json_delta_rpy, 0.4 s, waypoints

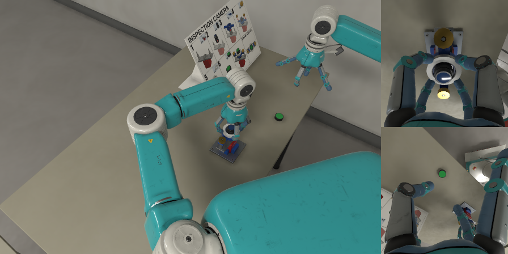R 498 -275 219, 0 0 -100, -55 84 0, 50, tips 0 -32 123, 93 0 111, 0 32 123, -95 0 110. L 437 -6 112, 0 0 -100, -15 -99 0, 52, tips 0 31 123, 32 0 123, 0 -33 123, -32 0 123. Camera -109 305 897, 60 -18 -78, -29 -96 0

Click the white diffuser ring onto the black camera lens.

{"right": {"position": {"x": 0.2, "y": -0.1, "z": 0.3}, "thumb": {"thumb_x": 0.0, "thumb_y": 0.4, "thumb_z": -0.1}, "index": {"index_x": 2.6, "index_y": 0.0, "index_z": -2.7}, "middle": {"middle_x": 0.0, "middle_y": -0.4, "middle_z": -0.1}, "ring": {"ring_x": -1.9, "ring_y": 0.0, "ring_z": -1.4}}, "left": {"position": {"x": -0.2, "y": -0.4, "z": 2.0}, "rotation": {"roll": 0.1, "pitch": 0.1, "yaw": 0.0}, "grip": 0.29, "thumb": {"thumb_x": 0.0, "thumb_y": -12.2, "thumb_z": -3.7}, "index": {"index_x": -16.1, "index_y": 0.0, "index_z": -4.4}, "middle": {"middle_x": -3.0, "middle_y": 16.9, "middle_z": -4.9}, "ring": {"ring_x": 17.2, "ring_y": 0.0, "ring_z": -5.4}}}
